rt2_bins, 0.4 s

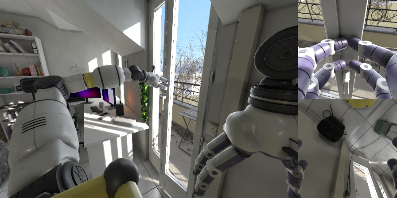R 449 129 1178, 0 0 -100, -66 76 0, 202, tips 29 -117 235, 29 116 235, -29 116 235, -29 -116 235. L 755 869 1340, 92 17 -36, 18 -98 -1, 2, tips 30 16 235, 29 -12 234, -29 -16 234, -29 16 234. Camera 118 79 1493, 50 83 -27, 86 -51 0

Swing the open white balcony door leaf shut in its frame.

0 128 128 128 128 128 128 0 128 128 128 128 128 128 128 128 128 128 128 128 166 135 128 129 129 103 243 128 127 127 128 127 128 128 128 128 128 128 128
